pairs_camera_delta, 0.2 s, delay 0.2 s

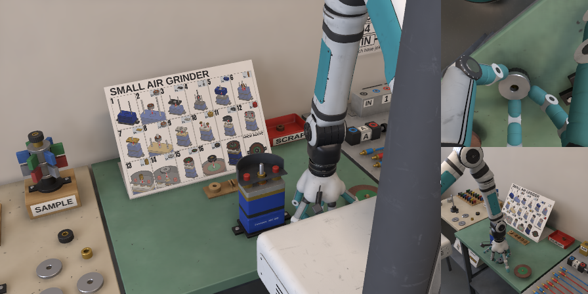R 230 176 1119, 5 85 53, -36 -48 80, 36, tips 0 -26 146, 108 -35 133, 15 21 146, -15 21 146, -112 -36 130. Base. Camera 775, -5 -85 -53

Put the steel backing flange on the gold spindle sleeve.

position x=+0 y=-7 z=-4 grip=-16 thumb thumb_x=+0 thumb_y=+20 thumb_z=-11 index index_x=-7 index_y=+2 index_z=+6 middle middle_x=-10 middle_y=-14 middle_z=-9 ring ring_x=+10 ring_y=-15 ring_z=-9 little little_x=+12 little_y=+4 little_z=+10
